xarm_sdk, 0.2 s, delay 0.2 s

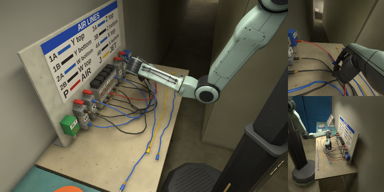R 546 168 114, 38 -3 -92, 16 -98 10, 0, tips 22 50 129, 23 76 131, 8 54 75, -14 52 67. Base. Camera -246 604 762, 66 -36 -66, -48 -88 0
arm.set_servo_cartesian([545.6, 168.4, 113.7, 174.0, -21.8, 11.4])
arm.set_gripper_position(0)
arm.move_thumb(22.4, 50.1, 128.9)
arm.move_index(23.4, 75.9, 131.2)
arm.move_middle(8.0, 54.4, 74.6)
arm.move_ring(-13.7, 51.8, 66.7)
base.move(0.0, 0.0, 0.0)

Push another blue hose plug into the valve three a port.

arm.set_servo_cartesian([547.1, 220.2, 122.9, 171.7, -20.6, 27.8])
arm.set_gripper_position(4)
arm.move_thumb(25.4, 63.1, 120.9)
arm.move_index(25.3, 64.4, 125.6)
arm.move_middle(8.0, 54.4, 74.9)
arm.move_ring(-13.6, 51.7, 66.9)
